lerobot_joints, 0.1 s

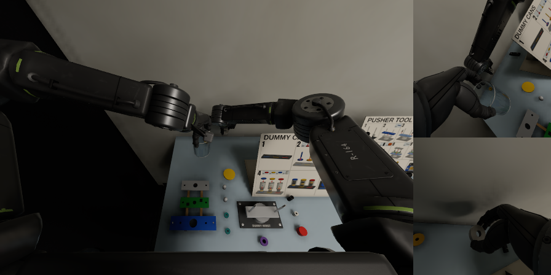R joints 89 15 -117 75 57 -72 112, 622 -98 123, 1 0 -100, 81 -59 1, 31, tips 13 15 104, 20 59 105, 5 59 105, -8 35 48, -18 34 43. L joints 119 32 -108 132 69 -64 83, 411 15 319, 0 0 -100, -90 43 0, 52, tips 13 -6 105, 20 -71 106, 5 -71 105, -9 -36 47, -19 -35 43. Torso joints 837. Base. Head 0 50. Camera 132 0 652, 64 0 -77, 0 -100 0
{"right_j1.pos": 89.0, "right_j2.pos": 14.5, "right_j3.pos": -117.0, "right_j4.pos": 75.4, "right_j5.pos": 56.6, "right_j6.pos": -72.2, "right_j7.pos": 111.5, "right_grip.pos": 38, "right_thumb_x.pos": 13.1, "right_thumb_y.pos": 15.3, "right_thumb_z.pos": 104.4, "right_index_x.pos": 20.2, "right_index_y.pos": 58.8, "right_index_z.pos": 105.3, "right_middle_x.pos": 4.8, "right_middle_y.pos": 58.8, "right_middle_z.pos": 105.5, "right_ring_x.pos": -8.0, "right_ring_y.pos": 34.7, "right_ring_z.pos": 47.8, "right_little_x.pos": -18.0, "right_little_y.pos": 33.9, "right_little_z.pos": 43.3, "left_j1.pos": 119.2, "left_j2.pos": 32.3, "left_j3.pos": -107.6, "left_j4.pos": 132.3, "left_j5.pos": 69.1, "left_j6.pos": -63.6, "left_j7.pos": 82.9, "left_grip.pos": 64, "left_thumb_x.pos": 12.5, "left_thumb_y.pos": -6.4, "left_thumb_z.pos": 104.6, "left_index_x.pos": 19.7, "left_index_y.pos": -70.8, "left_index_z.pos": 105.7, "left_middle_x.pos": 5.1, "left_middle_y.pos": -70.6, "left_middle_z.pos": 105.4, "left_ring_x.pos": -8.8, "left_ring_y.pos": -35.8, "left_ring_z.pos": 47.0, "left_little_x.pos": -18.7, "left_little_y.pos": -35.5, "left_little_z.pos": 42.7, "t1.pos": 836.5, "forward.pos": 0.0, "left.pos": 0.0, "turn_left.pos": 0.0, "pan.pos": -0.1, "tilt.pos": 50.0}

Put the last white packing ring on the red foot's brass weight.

{"right_j1.pos": 98.9, "right_j2.pos": 23.6, "right_j3.pos": -117.1, "right_j4.pos": 88.8, "right_j5.pos": 59.1, "right_j6.pos": -69.1, "right_j7.pos": 101.3, "right_grip.pos": 20, "right_thumb_x.pos": 14.4, "right_thumb_y.pos": 31.2, "right_thumb_z.pos": 101.4, "right_index_x.pos": 19.1, "right_index_y.pos": 51.1, "right_index_z.pos": 104.2, "right_middle_x.pos": 4.8, "right_middle_y.pos": 51.6, "right_middle_z.pos": 102.9, "right_ring_x.pos": -8.0, "right_ring_y.pos": 34.9, "right_ring_z.pos": 47.6, "right_little_x.pos": -17.9, "right_little_y.pos": 34.5, "right_little_z.pos": 43.1, "left_j1.pos": 119.0, "left_j2.pos": 32.3, "left_j3.pos": -107.5, "left_j4.pos": 132.3, "left_j5.pos": 68.9, "left_j6.pos": -63.8, "left_j7.pos": 82.9, "left_grip.pos": 46, "left_thumb_x.pos": 13.7, "left_thumb_y.pos": -22.4, "left_thumb_z.pos": 103.6, "left_index_x.pos": 18.9, "left_index_y.pos": -63.6, "left_index_z.pos": 105.5, "left_middle_x.pos": 5.2, "left_middle_y.pos": -62.3, "left_middle_z.pos": 104.3, "left_ring_x.pos": -9.0, "left_ring_y.pos": -36.0, "left_ring_z.pos": 47.0, "left_little_x.pos": -18.4, "left_little_y.pos": -35.5, "left_little_z.pos": 42.7, "t1.pos": 837.2, "forward.pos": 0.0, "left.pos": 0.1, "turn_left.pos": 0.0, "pan.pos": 0.0, "tilt.pos": 50.0}
